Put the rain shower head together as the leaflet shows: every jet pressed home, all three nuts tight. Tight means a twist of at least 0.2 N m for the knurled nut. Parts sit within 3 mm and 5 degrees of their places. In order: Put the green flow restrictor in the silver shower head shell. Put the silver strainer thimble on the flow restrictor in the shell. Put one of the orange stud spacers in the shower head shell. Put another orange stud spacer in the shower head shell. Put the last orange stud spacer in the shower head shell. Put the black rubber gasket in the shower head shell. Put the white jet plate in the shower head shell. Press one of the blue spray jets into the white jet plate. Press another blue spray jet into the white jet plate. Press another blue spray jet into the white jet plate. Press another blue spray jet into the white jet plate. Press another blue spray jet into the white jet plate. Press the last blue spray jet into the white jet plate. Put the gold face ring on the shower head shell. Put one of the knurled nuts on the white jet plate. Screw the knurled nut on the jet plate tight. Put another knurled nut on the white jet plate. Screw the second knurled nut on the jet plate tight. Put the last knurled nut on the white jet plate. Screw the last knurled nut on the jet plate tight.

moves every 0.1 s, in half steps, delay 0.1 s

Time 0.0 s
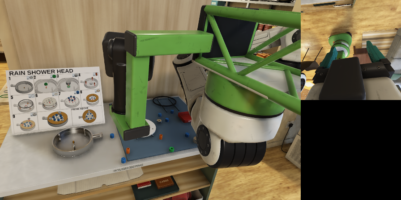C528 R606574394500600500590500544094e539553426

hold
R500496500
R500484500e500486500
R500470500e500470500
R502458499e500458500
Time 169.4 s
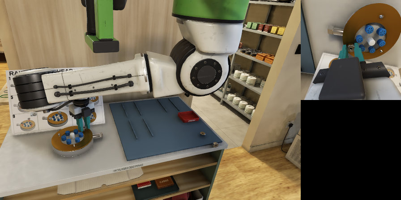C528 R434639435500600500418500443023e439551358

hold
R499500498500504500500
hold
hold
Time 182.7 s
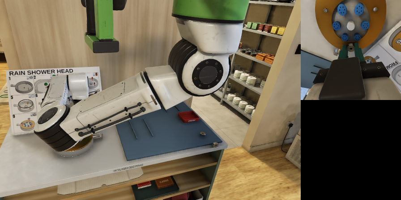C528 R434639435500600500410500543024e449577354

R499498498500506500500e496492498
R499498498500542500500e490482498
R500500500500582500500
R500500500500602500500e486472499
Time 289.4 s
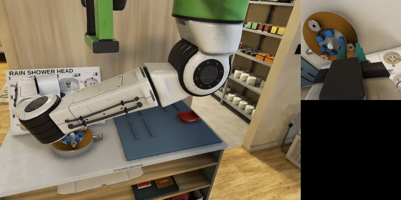C528 R409639424501600500403501476031e445568350

hold
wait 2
R502500499500502500484
hold
R500500500
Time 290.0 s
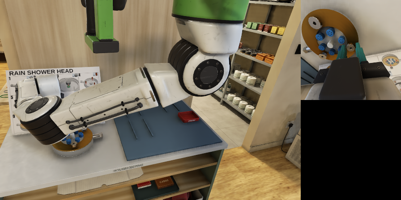C528 R409639424501600500403501475028e445569350

hold
hold
hold
R500500500498524501500e496488501
R500500500501566502500
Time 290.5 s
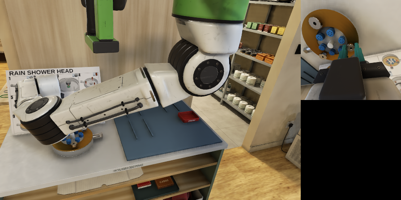C528 R409639424501600500403501475025e445569350

R500500500501598502500
R500502500501608502500e493484501
R500502500500612503500
R498502501501610502500
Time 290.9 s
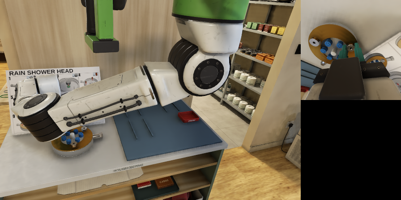C528 R409639424501600500410501544025e443565350

R498502501501610502500e494486502
R498502501501610502500
R498502501501610502500
R498502501501612502500e496488498
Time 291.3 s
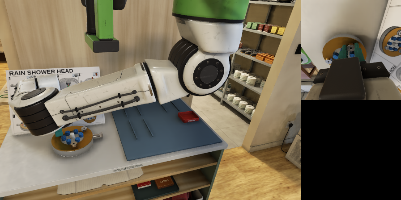C528 R409639424501600500469501595025e442562351

R498502501501610502500
R498502501503610500500
R498502501503610500500e497490500
R498502501503610500500
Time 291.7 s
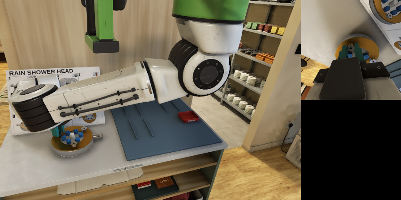C528 R409639424501600500548500588025e441560351

R500502500501610502500
R500502500501610502500e496490501
R500502500500610500500
R500502500500610500500
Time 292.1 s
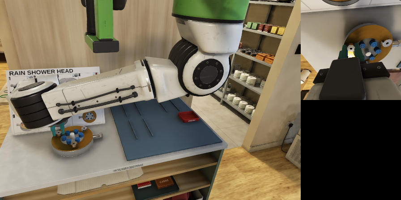C528 R409639424501600500597499526024e441558351

R500502500501610502500e497492503
R500502500501610502500
R500502500501612502500
R498502501501610502500e497492503
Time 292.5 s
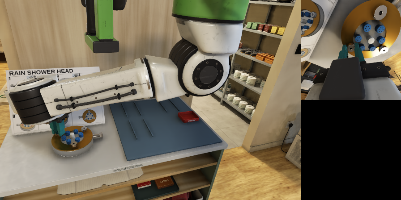C528 R409639424501600500586499448024e440557351

R498502501501610502500
R498502501501610502500
R497502500501610502500e498494501
R498502501503612500500
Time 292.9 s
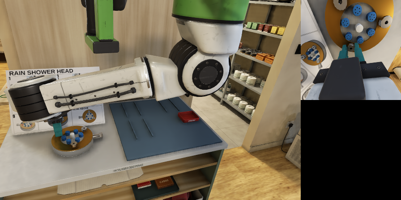C528 R409639424501600500522499403024e440555352

R498502501503586500500
R498502501501544502500
hold
hold
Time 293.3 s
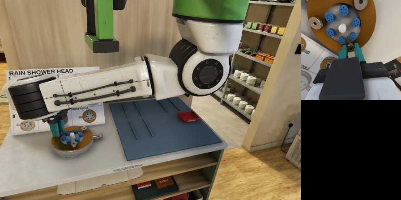C528 R409639424501600499473500404024e440555352

R498502501501500502514
R498502501503500500507
hold
hold
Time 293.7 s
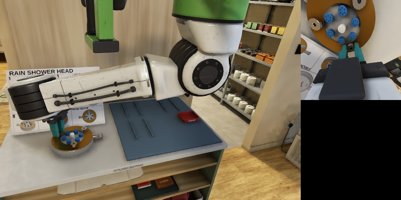C528 R409639424501600500472500404024e440555352

R498502501500498500500
hold
R500498500500496500500
R500492500500484500500
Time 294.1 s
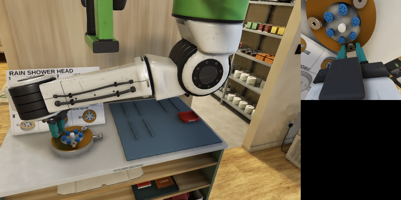C528 R409640424501600500473500404031e440555352

R500486500500466500500e497488497
R502488499500436500500e497490497
R502496499500410500500e500500497
R501500502500398500500
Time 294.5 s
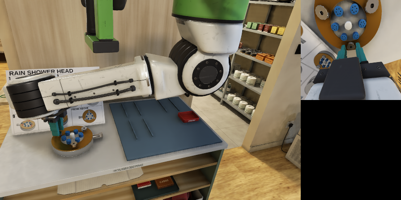C528 R409638424501600500517500401031e440554351

R500500500500394500500
R500500500499394498500e502504499
R500500500499394498500
R500500500498394501500
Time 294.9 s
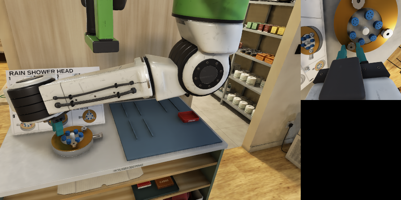C528 R409638424501600500581499441031e440555351

R500498500498394501500e502504499
R502498499499394498500
R500500500499394498500
R500500500500394500500e502506499
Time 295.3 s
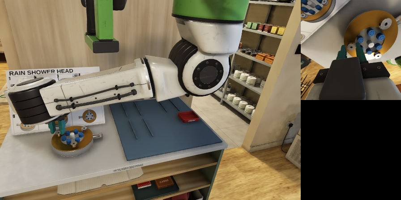C528 R409638424501600500599499516031e441557351

R500500500500396500500
R502498499500394500500
R500500500500394500500e502504499
R500500500499394498500
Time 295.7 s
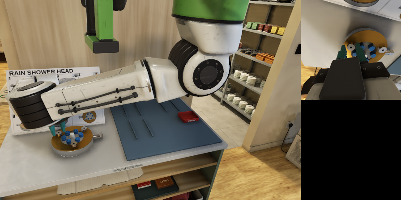C528 R409638424500600501560499580031e441559350

R500500500499394498500
R502500499500394500500
R500498500498394501500e503508497
R502500499499394498500
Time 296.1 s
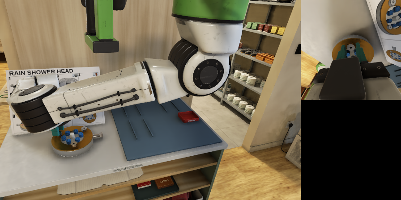C528 R409638424500600500486500599031e442561350

R501498502500396500500e503508500
R500500500500396500500
R500500500500398500500
R500506500500420500500e503510500
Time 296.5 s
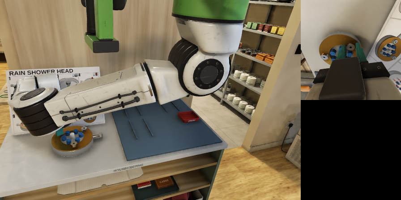C528 R409638424501600500427500569031e442563350

R500508500500450500500
R500506500500476500500
hold
hold
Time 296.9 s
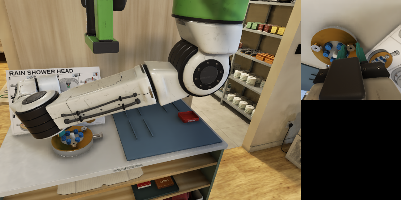C528 R409639424500600500409500541031e443565350

R500500500500500500484
hold
hold
hold
hold
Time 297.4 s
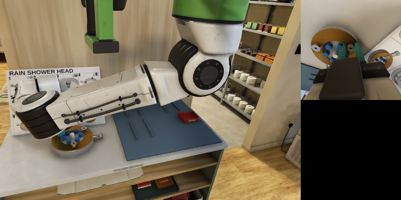C528 R409639424501600500409501541025e443565350

hold
R498498501500508500500
R498498501500546500500
R498500501501588502500e496488501
R498500501501610502500
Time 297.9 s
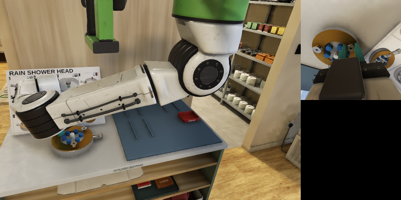C528 R409639424501600500420501560025e443564350

R498500501501614502500
R498500501501614502500e494486502
R498502501501616502500
R498502501501616502500
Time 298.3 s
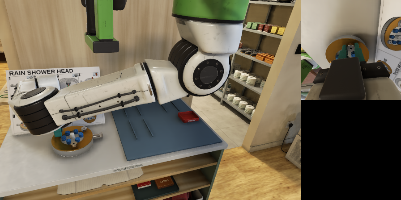C528 R409640424501600500479500598025e442562351

R498502501503614500500e496488501
R498502501503614500500
R498502501503614500500
R500502500501616502500e497490500
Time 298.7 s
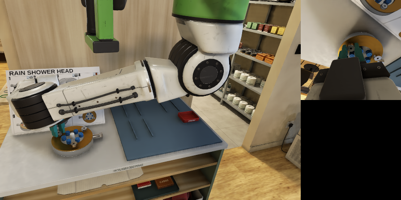C528 R409640424501600500566500575025e441559351

R500502500501616502500
R500502500501614502500
R500502500500614500500e497492503
R500502500500614500500
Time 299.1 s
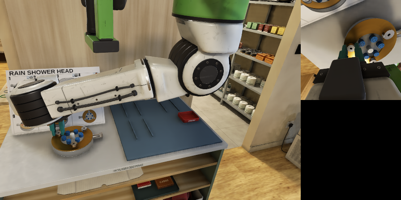C528 R409640424501600500600499501025e440557351

R500502500501614502500e497490503
R500502500501614502500
R498502501501614502500
R498502501501614502500e497492503
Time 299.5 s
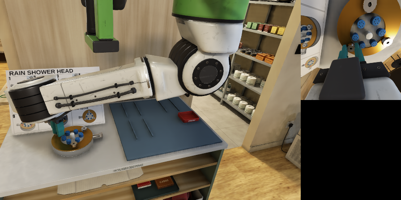C528 R409640424501600500568499427025e440556352

R498502501501612502500
R498502501501614502500
R498502501501608502500
R498502501503568500500e500498497
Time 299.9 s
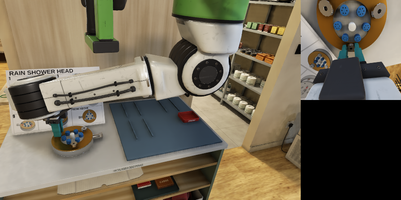C528 R409640424501600499493499400025e440555352

hold
hold
R498500501501500502500
hold
R498500501501500502514
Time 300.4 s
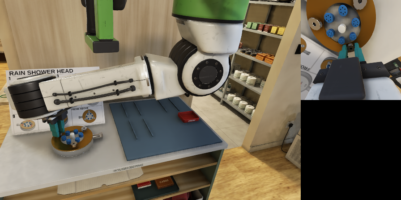C528 R409640424501600500473500404025e440554352

R498500501501500502506
hold
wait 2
R500500500
R500498500500496500500
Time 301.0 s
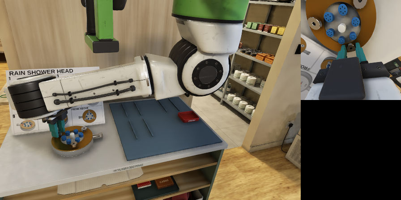C528 R409640424500600500473500404031e440554352

R500492500500484500500
R500486500500466500500
R500488500500438500500e499494496
R500496500500414500500e500498497
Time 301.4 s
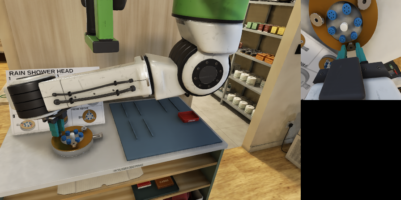C528 R409638424500600500491500400031e439553351

R502500499500404500500
R502500499500402500500
R500500500499402498500e501504502
R500498500499402498500
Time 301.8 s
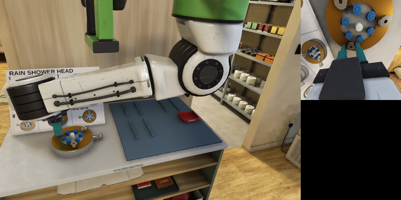C528 R409638424500600500549500413031e440555351

R500498500500400500500
R501500502500400500500e502504499
R500500500500402500500
R500500500500406500500
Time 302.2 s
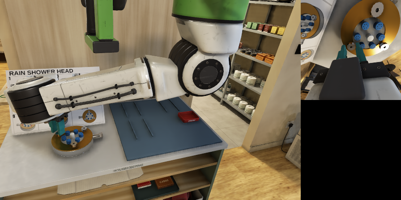C528 R409638424501600500597500477031e440556351

R502506499499426498500
R500510500499450498500e501506504
R500508500500476500500
hold
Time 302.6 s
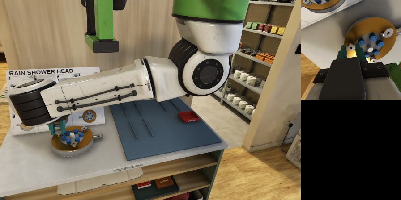C528 R409639424501600500597499524031e441557351

hold
R500500500500500500500
R500500500500500500484
hold
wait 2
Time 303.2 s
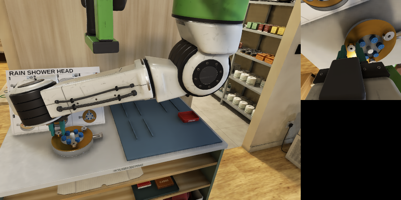C528 R409640424501600500597499525026e441558351

R500498500
hold
R500498500500506500500
R500500500500540500500
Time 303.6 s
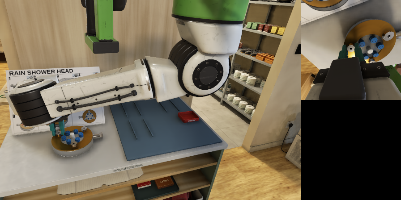C528 R409640424501600500597499525024e441558351

R500500500500576500500
R500502500501594502500e497492503
R499502498501598502500
R499504496498600501500
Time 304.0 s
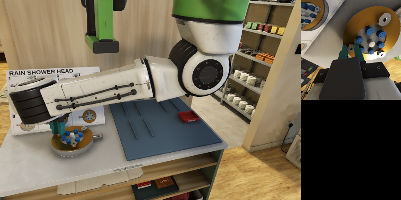C528 R409640424501600501593500464023e440556351

R497504497498596501500e498492504
R497504497500560500500
R496504498501524502500
hold
